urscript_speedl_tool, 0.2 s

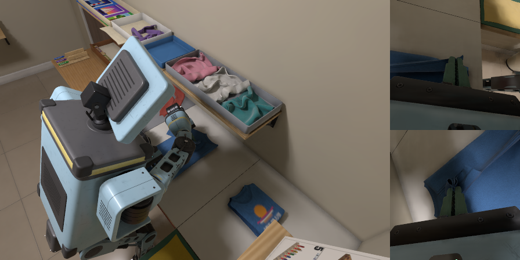R 24 1008 801, 51 79 -34, -83 36 -42, 3. L -136 1013 573, 55 53 -64, -76 1 -65, 3. Base. Camera 1831, 3 75 66, 100 -3 0

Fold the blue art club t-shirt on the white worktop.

speedl(in_tool([-0.031, 0.010, -0.016, -0.07, -0.18, 0.05]), a=5) # right
rq_move(252) # right
speedl(in_tool([-0.022, -0.003, -0.038, 0.00, 0.00, 0.00]), a=5) # left
rq_move(253) # left
set_base([0.000, 0.000, 0.00])
